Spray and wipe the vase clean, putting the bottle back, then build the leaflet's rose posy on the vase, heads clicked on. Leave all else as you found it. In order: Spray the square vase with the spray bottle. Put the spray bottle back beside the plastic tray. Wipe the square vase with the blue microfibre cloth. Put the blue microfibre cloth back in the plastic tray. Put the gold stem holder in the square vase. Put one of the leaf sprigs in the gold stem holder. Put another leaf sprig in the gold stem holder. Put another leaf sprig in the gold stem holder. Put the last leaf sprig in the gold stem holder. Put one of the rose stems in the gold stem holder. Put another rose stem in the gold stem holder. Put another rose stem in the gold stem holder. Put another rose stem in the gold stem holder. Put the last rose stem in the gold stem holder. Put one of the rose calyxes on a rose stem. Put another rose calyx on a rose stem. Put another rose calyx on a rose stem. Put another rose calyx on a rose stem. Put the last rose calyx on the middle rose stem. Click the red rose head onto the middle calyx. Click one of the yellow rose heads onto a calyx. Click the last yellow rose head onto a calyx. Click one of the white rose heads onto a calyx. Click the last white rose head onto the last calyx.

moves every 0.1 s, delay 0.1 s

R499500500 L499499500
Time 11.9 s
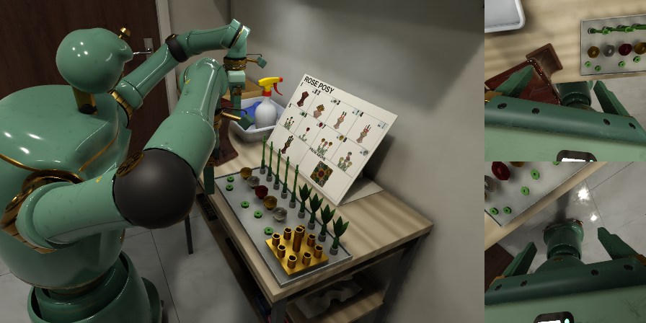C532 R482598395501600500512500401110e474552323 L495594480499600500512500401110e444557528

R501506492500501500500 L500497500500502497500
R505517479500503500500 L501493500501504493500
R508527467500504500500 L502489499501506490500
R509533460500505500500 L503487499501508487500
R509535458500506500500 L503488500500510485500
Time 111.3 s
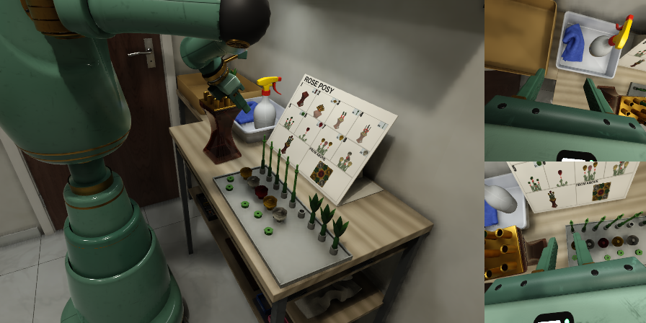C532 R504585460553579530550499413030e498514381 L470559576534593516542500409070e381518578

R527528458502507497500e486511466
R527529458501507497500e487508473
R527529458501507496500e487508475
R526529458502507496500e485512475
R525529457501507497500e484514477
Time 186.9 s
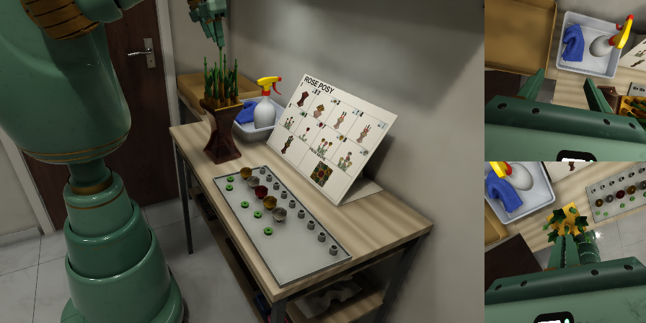C532 R484549500516599503527498404004e491488428 L470559576534593516542500409070e381518578

R500500500500500500512
hold
hold
R499497499
R497486499
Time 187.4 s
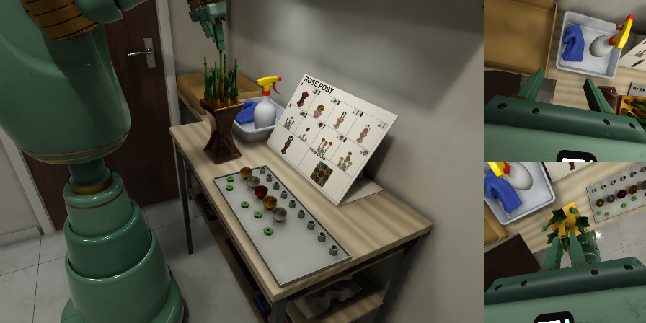C532 R484550500516599503527498404016e491488428 L470559576534593516542500409070e381518578

R496476498
R496478496
R497489490
R499503476500498500500
R501514463500497500500
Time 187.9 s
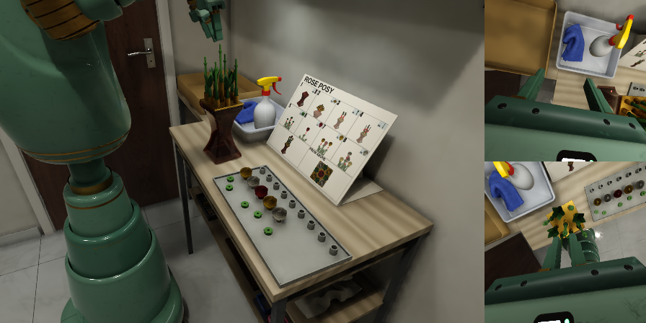C532 R482543498516599503527499404016e490483426 L470559576534593516542500409070e381518578

R501523454500496501500e516516460
R500530452500496501522
R500536456500495500500
R500541461499495500500
R500545466499494500500
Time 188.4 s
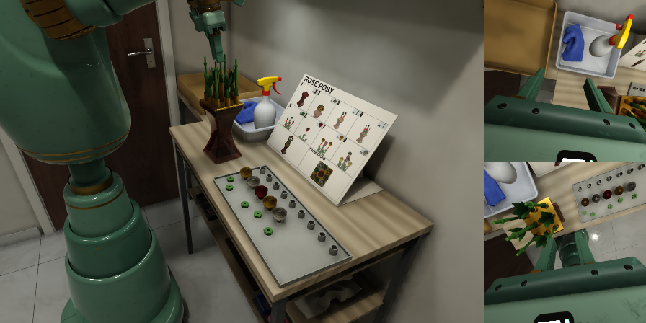C532 R483556476516599505535500406038e498491406 L470559576534593516542500409070e381518578

R501549469500494500500
R501551472500494500500
R502551475500495500500
R502552477500495500500
R503553478501494500500
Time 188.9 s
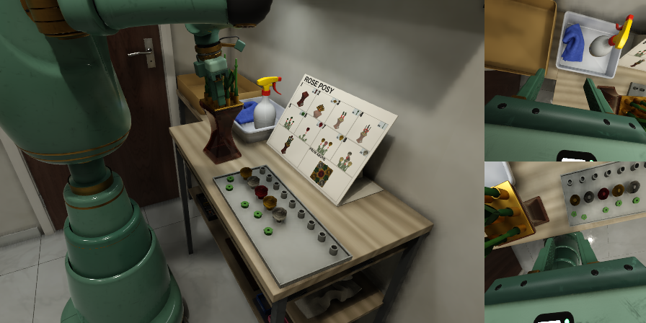C532 R484582461515599506544499410038e500509392 L470559576534593516542500409070e381518578

R504553479501494500500
R505553479500495499500
R507552480500496499500
R508553480501496500500
R509551481501496500500
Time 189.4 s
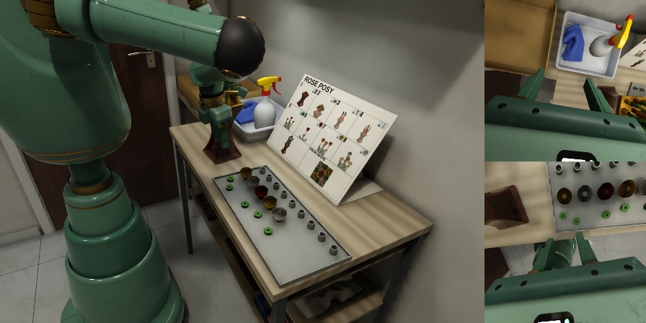C532 R487610450515599508553499415038e497527382 L470559576534593516542500409070e381518578

R509547483
R507538488
R505527495
R503514499
hold
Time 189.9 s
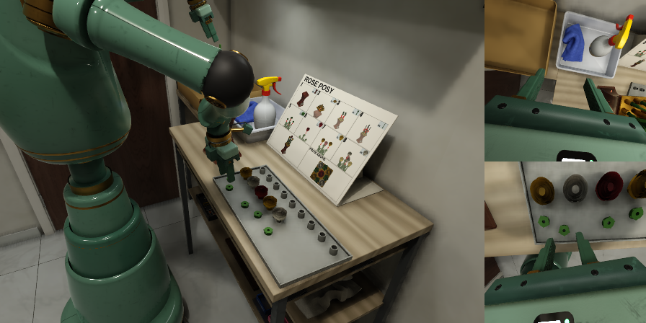C532 R491633443514599509556499417038e493538379 L470559576534593516542500409070e381518578

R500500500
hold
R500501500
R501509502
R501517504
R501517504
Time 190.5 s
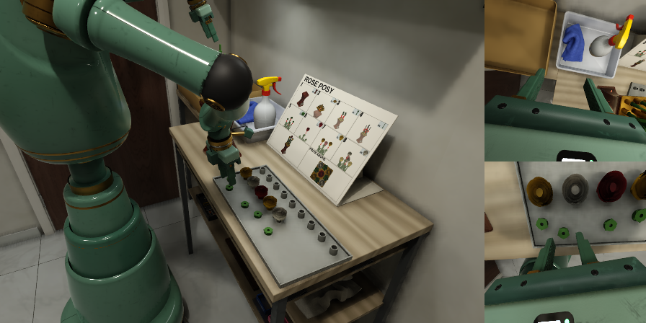C532 R491635443514599509556499417038e492539380 L470559576534593516542500409070e381518578

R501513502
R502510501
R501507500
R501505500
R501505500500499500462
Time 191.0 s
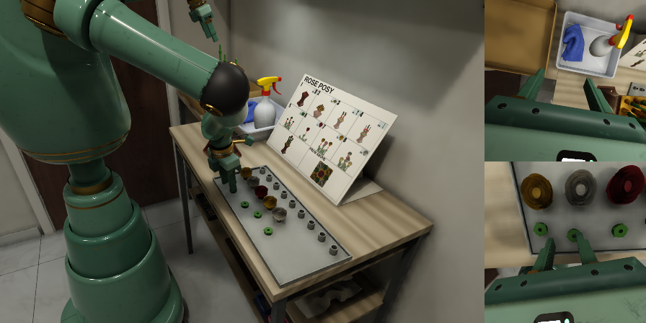C532 R492641444515599509556499417038e492543383 L470559576534593516542500409070e381518578

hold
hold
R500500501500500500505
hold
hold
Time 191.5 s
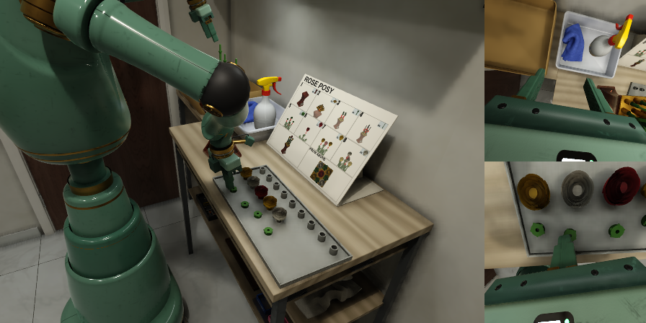C532 R492641443515599507556498417000e492543383 L470559576534593516542500409070e381518578

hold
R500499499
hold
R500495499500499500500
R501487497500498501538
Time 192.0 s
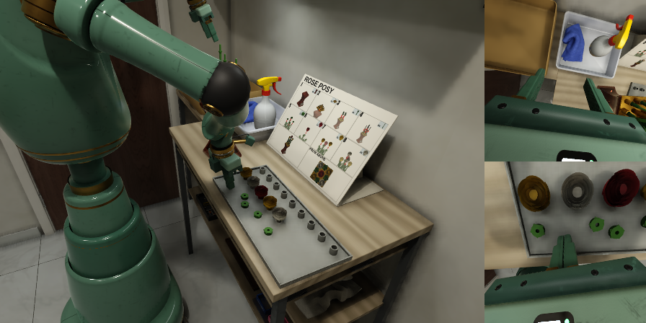C532 R493641443515599508556498417000e492543383 L470559576534593516542500409070e381518578

R504481490499495503500
R507478482497490504500
R509480474496486506500
R511484469496485507500
R515491469496485507500
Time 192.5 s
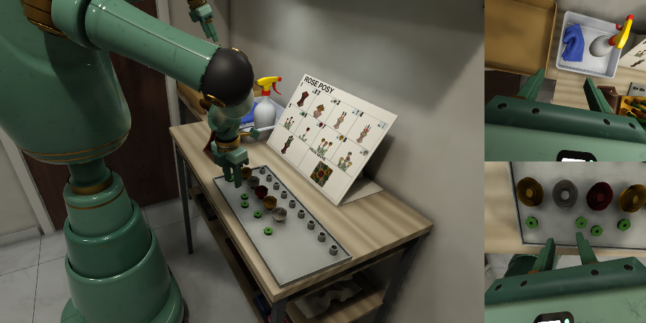C532 R496632436509599506567498426038e493535375 L470559576534593516542500409070e381518578

R519498472495486506500
R517505480496490504500
R511510489498494502500
R504510496
R501505499
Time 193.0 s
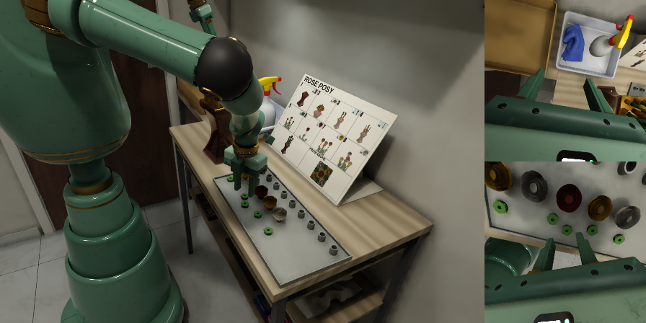C532 R504633424500600500581500442038e492531370 L470559576534593516542500409070e381518578

hold
hold
R500501500
R500509500
R500518500
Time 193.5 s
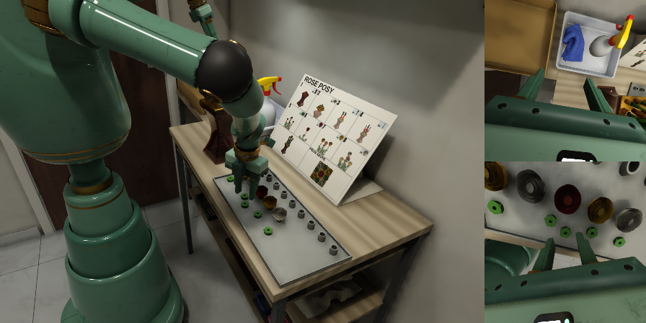C532 R504634424500600500581500442038e492532370 L470559576534593516542500409070e381518578

R499518500e501508510
R499514499
R500510500
R500508499
R500504500
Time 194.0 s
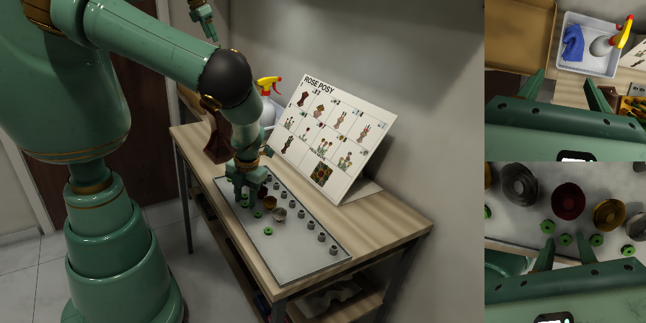C532 R504643424500600500581500442038e492536375 L470559576534593516542500409070e381518578

hold
hold
R500500500500500500462
hold
hold
hold
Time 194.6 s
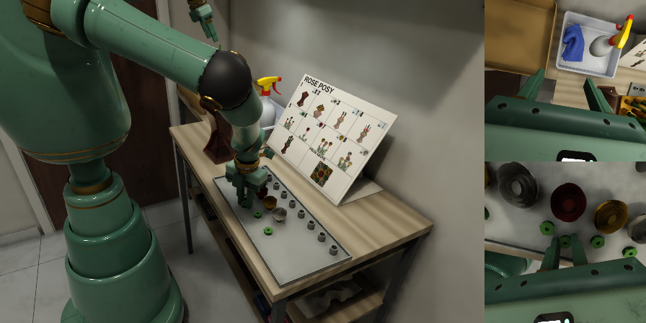C532 R504643424500600500581500442020e492536375 L470559576534593516542500409070e381518578

R499496499
R500483500
R501469503
R502458511
R504453520499501500500
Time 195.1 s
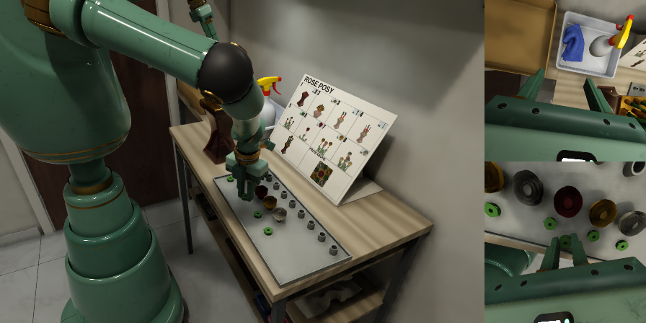C532 R504635425500600501581500442021e492533372 L470559576534593516542500409070e381518578

R505453528
R505455533500502501500
R505456536e510480519
R504457536500502500500e510479522
R503457536500502500500e509478524
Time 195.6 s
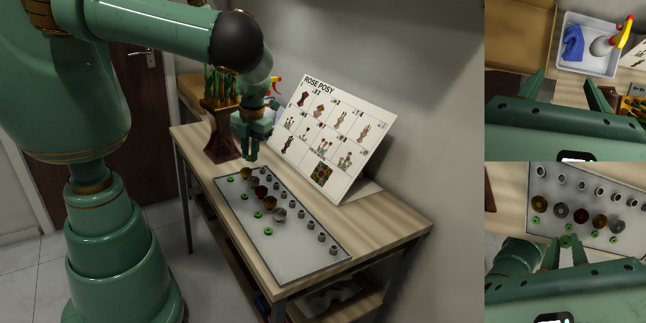C532 R507610441500600501580500439021e496522376 L470559576534593516542500409070e381518578

R501456535500502500500
R500456534500502500500
R498456533500502500500
R497455534500503500500
R495455534500503500500
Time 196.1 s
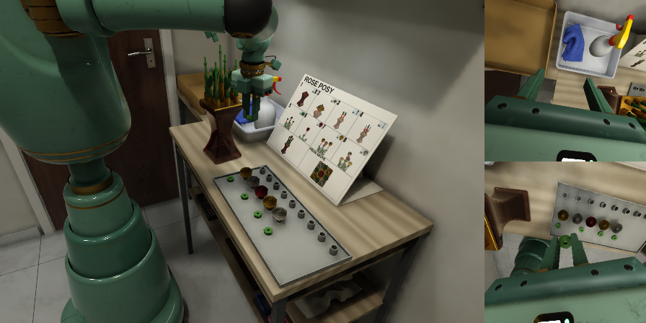C532 R507587459500600501577500436021e500511389 L470559576534593516542500409070e381518578

R494456534500502500500
R492457534501502500500
R491458536501502500500
R489460537500502500500
R488462538500502500500
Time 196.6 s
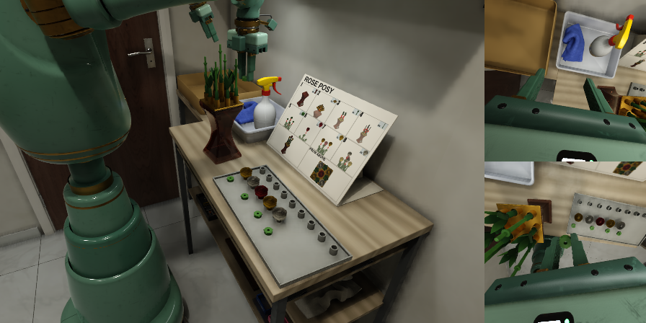C532 R503564478500600501574501433021e499498404 L470559576534593516542500409070e381518578

R487464539
R487469536501501499500
R488477529500501499500
R492491518500501500500
R497503507
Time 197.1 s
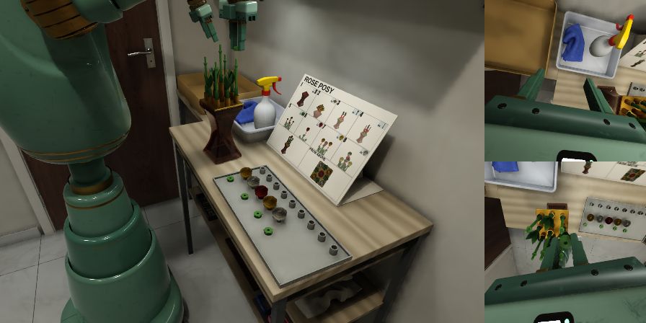C532 R496549496501600501572500431020e493488422 L470559576534593516542500409070e381518578

R500506501
hold
hold
hold
hold
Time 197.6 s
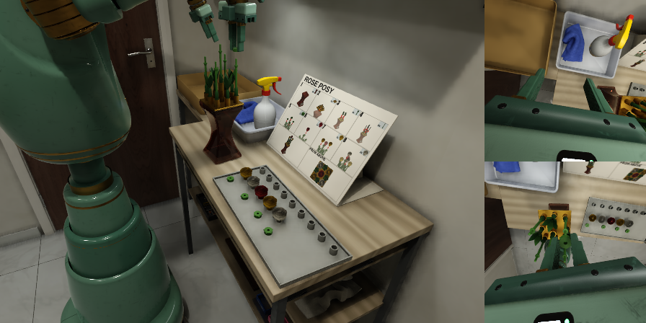C532 R496550497501600501572500431020e493489424 L470559576534593516542500409070e381518578

hold
R500500499
hold
R499500499
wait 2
R500508500
R499515500
R499517500
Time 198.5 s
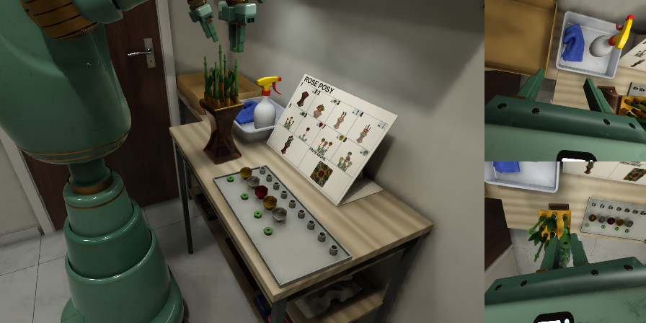C532 R496552496501600501572500431020e493489424 L470559576534593516542500409070e381518578

R499513499
R499507499
hold
hold
R500507500
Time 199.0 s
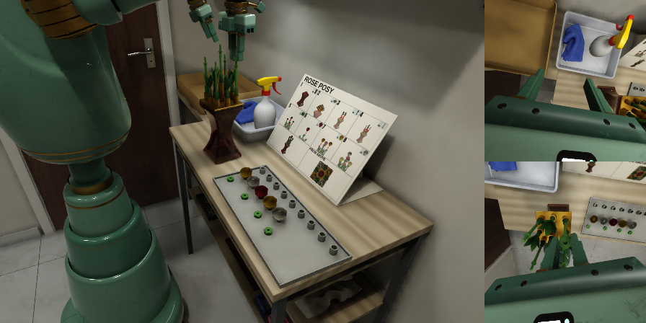C532 R496557496501600501572500431020e494492424 L470559576534593516542500409070e381518578

R500513500
R500511499
R499503499500500499514
R499500499500500500511
hold
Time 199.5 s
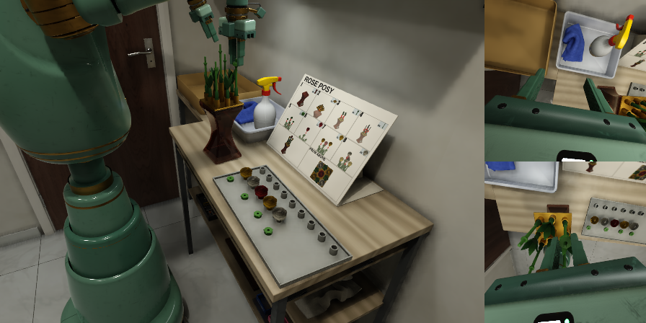C532 R496561496501600501572500431020e494494424 L470559576534593516542500409070e381518578

hold
R500497500
R499486500
R499476499
R499478496
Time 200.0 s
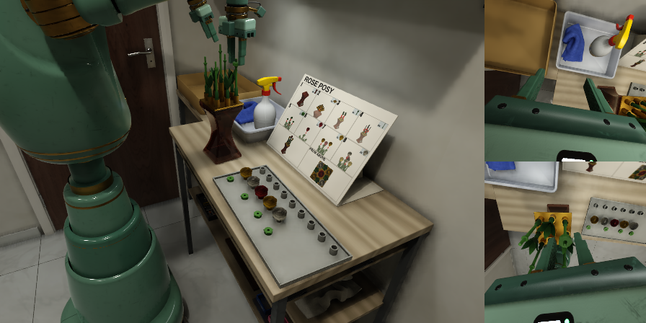C532 R496559496500600501572501431031e494493424 L470559576534593516542500409070e381518578

R498489491
R498503478
R497514465500500500500
R498522457501501499500
R499526454501502499506
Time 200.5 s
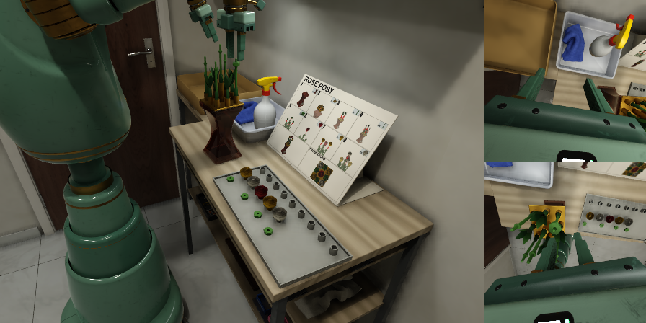C532 R495556488501600502572500431031e496491415 L470559576534593516542500409070e381518578

R501530456501503499500
R503534458501503499500
R504537460501503498500
R505538463501504498500
R505540465502504498500
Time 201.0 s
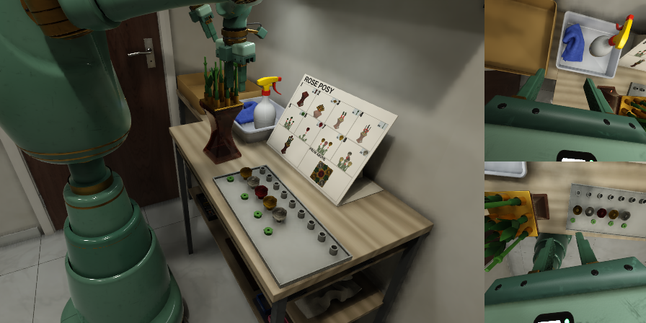C532 R496573466504600504569500427037e499499393 L470559576534593516542500409070e381518578

R505542467502504498500
R504543469502504497500
R504545471502504497500
R504546472502504498500e494522481
R504546474501503498500
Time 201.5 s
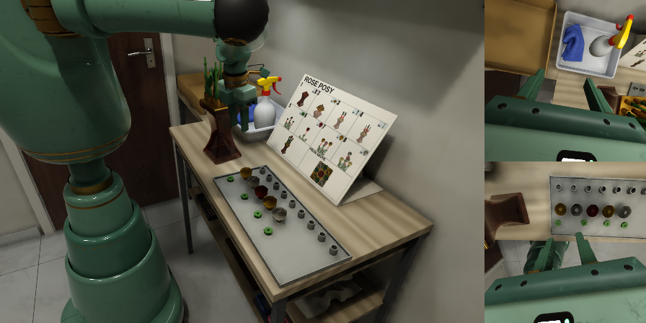C532 R500599447509599507563500422037e497515376 L470559576534593516542500409070e381518578

R504546475501503497500
R504547476502504497500
R503547478502503498500
R503545481501503498500
R503537488501502498500
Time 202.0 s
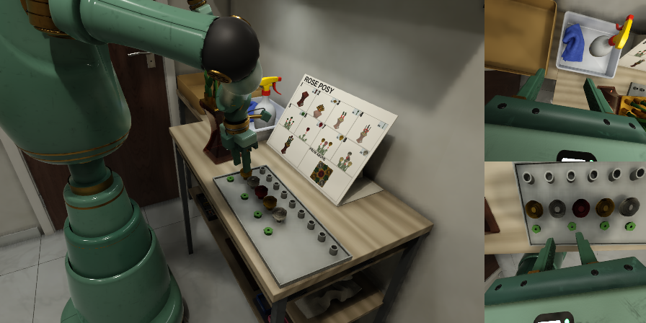C532 R502621436512599509558500419037e494525372 L470559576534593516542500409070e381518578

R503527495
R502514499
hold
hold
R500499500
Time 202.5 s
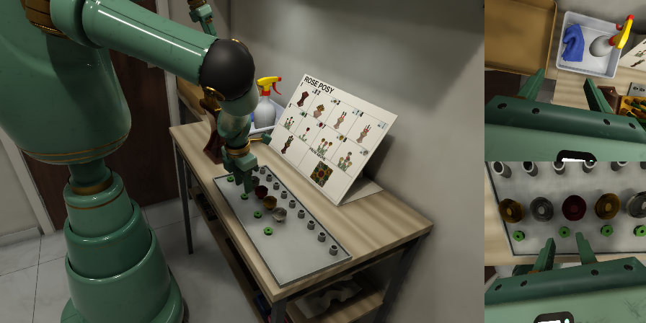C532 R503634432514599510557500418037e493532373 L470559576534593516542500409070e381518578

hold
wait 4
R501510502
R502519504
R501519503e501509513
R501513502
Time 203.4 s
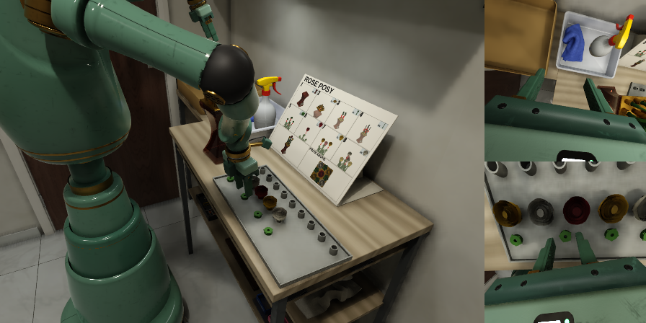C532 R504639434514599510557500418037e493534375 L470559576534593516542500409070e381518578

R501510501
R501508500
R501504500
hold
hold
